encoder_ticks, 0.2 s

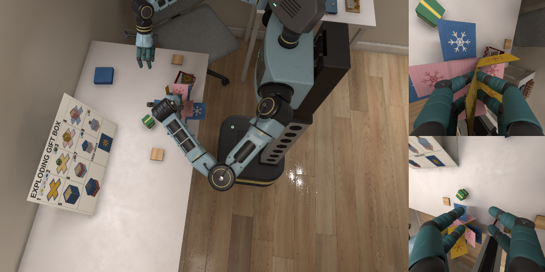R joints 96 20 -99 64 118 -71 127, 579 -27 1030, -1 42 -91, 2 -91 -42, 40, tips 19 -28 131, 19 28 131, -19 28 131, -19 -29 131. L joints 45 53 -47 110 -87 79 -45, 436 123 974, -4 -57 -82, 1 -82 57, 0, tips 18 4 128, 19 -6 129, -19 -5 131, -19 5 129. Torso joints 731. Base. Camera 270 706 2118, 2 -37 -93, -99 -12 2
3144,2281,926,2771,3388,1242,3496,40,19,-28,131,19,28,131,-19,28,131,-19,-29,131,2561,2651,1508,3304,1062,2943,1540,0,18,4,128,19,-6,129,-19,-5,131,-19,5,129,731,0,0,2048

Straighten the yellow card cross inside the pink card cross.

3144,2281,926,2772,3388,1242,3496,41,19,-29,130,19,28,130,-19,28,131,-19,-29,131,2551,2652,1504,3302,1056,2934,1531,0,18,-12,119,19,21,112,-19,33,98,-19,-29,101,731,0,0,2048
